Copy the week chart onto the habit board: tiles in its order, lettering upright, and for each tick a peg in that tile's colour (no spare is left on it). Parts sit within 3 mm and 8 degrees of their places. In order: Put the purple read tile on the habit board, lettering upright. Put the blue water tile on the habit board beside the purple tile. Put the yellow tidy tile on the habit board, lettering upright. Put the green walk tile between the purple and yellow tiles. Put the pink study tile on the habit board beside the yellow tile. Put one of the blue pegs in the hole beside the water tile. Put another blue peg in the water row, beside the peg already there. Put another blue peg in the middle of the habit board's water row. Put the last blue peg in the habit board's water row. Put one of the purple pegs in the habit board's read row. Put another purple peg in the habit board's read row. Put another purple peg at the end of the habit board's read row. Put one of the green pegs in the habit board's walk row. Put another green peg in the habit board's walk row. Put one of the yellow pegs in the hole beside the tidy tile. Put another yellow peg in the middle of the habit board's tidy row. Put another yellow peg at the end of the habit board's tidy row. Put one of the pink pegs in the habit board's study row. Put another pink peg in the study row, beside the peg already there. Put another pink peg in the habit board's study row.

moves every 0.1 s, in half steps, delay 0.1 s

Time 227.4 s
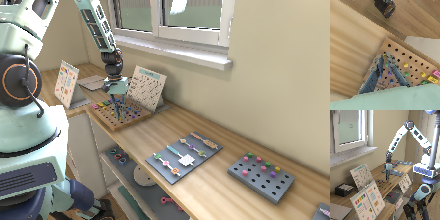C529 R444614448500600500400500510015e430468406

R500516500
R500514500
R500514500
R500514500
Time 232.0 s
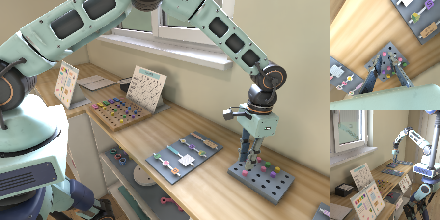C529 R562610360499600500482500598025e490490364

R501514498
R499506502
hold
hold
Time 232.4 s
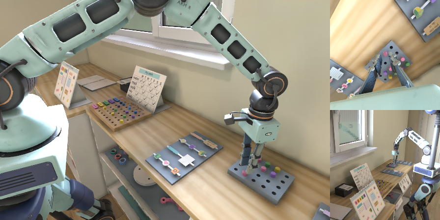C529 R563612360500600500483500599025e491491364

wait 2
R501514503
R501526503
R499526502
R500520500
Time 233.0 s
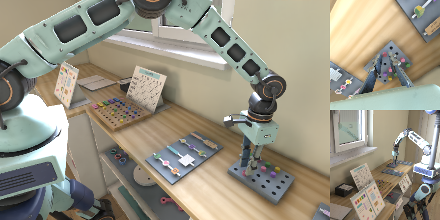C529 R563616361500600500483500599025e492494364

R500520500
R500518500
R500510500
hold
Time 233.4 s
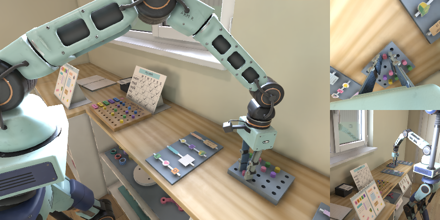C529 R563620361500600500483500599025e493496364

hold
R500502500500500500484
hold
hold
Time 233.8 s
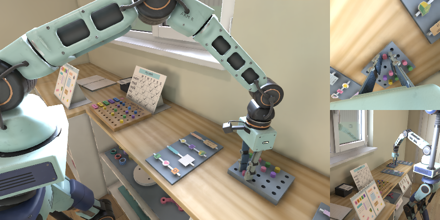C529 R563620361500600500483500599017e493496364

hold
hold
hold
R500498500
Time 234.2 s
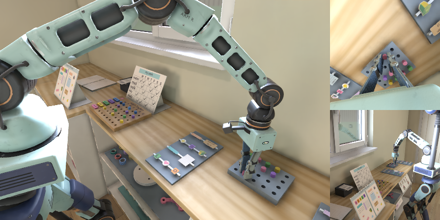C529 R563620361500600500483500599015e493496364

R500490500
R500478500
R500466500
R500460500
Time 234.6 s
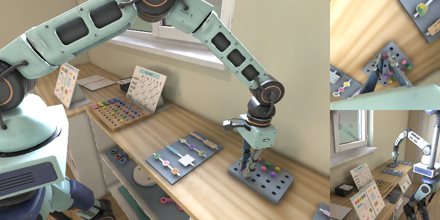C529 R563615361500600500483500599015e492493364

R500464500
R500472500
R500484500
hold
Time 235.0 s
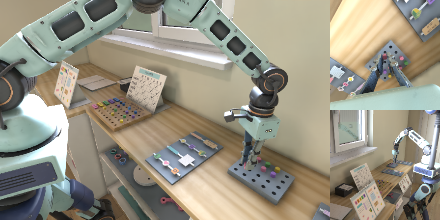C529 R563609361500600500483500599015e490489364

hold
hold
R486498512500496500500e490490513
R467494525500492500500
R445490542498488499500
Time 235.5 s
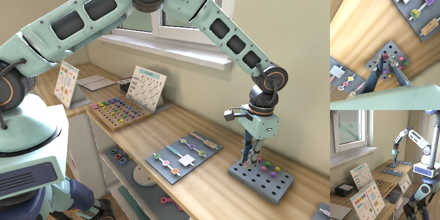C529 R561609362500600500481500598015e488487366

R427488553499482502500
R415492561499480502500
R413496565499480502500
R413498565499478502500
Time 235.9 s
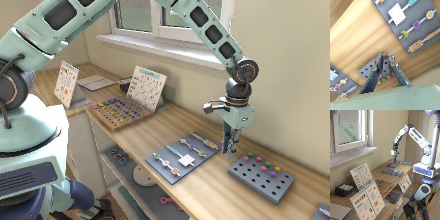C529 R544607374501600500469500595015e478476372

R413500565499478502500
R411500564499480502500
R411500564499480502500
R411500564502478501500
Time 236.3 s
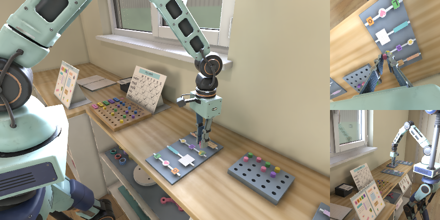C529 R525607389501600499454501589015e468469378

R413500565502478501500
R413500565499480502500
R413500565499480502500
R413500565499478502500
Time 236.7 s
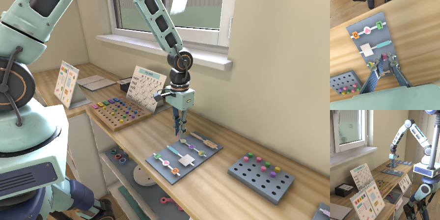C529 R506607403501600500440501580015e458464384

R411500564499478502500
R413500565500480500500e452490531
R414500563502480501500e451492529
R413500565501480503500
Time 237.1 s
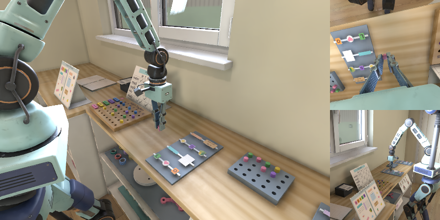C529 R487607418501600499428501569015e447462391

R411500564499478502500
R413500565500478500500
R413500565502480501500
R413500565502480501500
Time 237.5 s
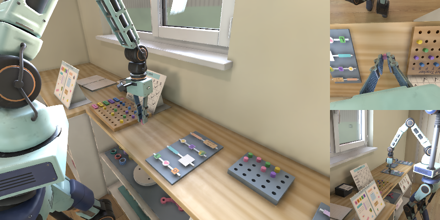C529 R468607432501600499418501557015e436462397

R414500563502478501500
R411500564499478502500
R411500564499478502500
R411500564502478501500
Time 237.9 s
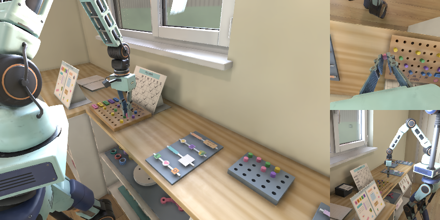C529 R449607446500600499409500542015e426464403

R411500564502480501500
R413500565502480501500
R414500563500480500500
R414500563500480500500
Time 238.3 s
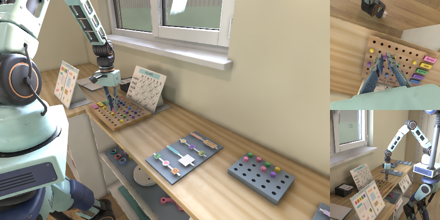C529 R429607460500600500404500527015e417468408

R417502562502480501500
R436514547502482501500
R456524531502484501500
R478526516502490501500
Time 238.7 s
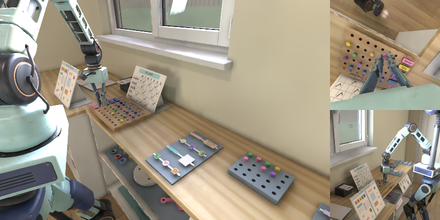C529 R414609472501600499401501513015e410474414

R493520506
R500510500
hold
hold
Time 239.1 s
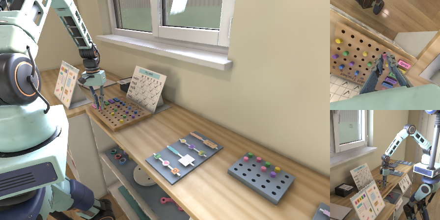C529 R412612474500600500401500510015e410476416

R500500500500498500500
hold
hold
R502510501
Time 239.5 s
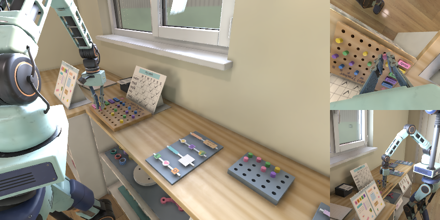C529 R412612474500600500400500509015e410476416

R502520501
R502522501
R500516500
R500512500
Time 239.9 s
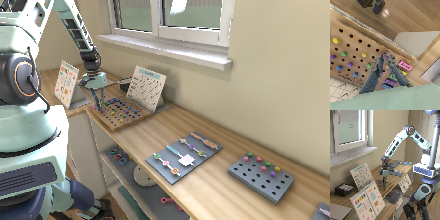C529 R412616474500600500400500509015e411479417

R500514500
R500516500
R500514500
hold
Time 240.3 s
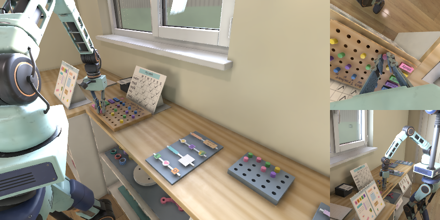C529 R412619474500600500400500509015e411481419

hold
R500504500500500500515
R500504500500500500509
hold
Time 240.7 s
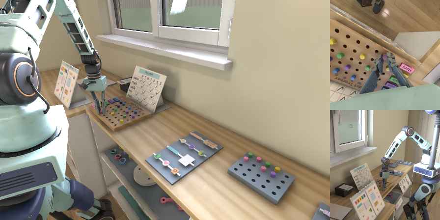C529 R412619474500600500400500509018e411481419

hold
R500494500
R500476500e493484491
R511454496500502500500e499468478
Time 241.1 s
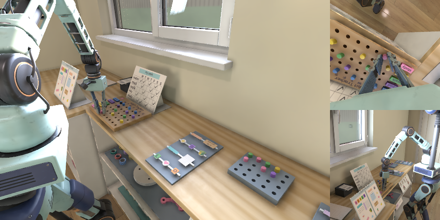C529 R412618474500600500400500509024e410479418

R529438484500506500500e511456465
R553448468500512500500
R574474456500516500500
R588494447498520499500
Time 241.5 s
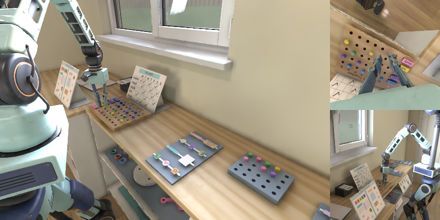C529 R420607469500600501401500516024e415470410

R594500445498522499500
R594500445500522500500
R592500444500520500500
R588500447498520499500
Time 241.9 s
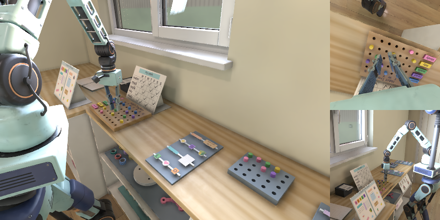C529 R440607456500600501405500532024e425466405

R588500447498520499500
R591500446500522500500
R594500445500522500500
R591500446498520499500
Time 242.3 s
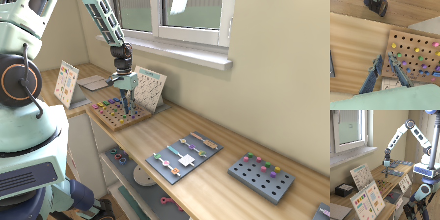C529 R460607444500600501411500546024e436465400

R591500446498520499500
R591500446500522500500
R591500446500522500500
R591500446498522499500
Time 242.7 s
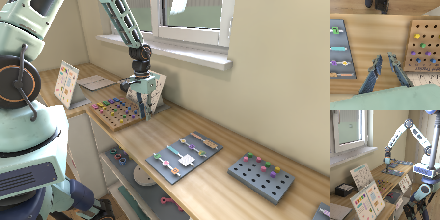C529 R480607432500600500420500560024e446465395

R591500446498520499500e539508484
R591500446501520498500e540510482
R589500445501520498500
R592500444500522500500
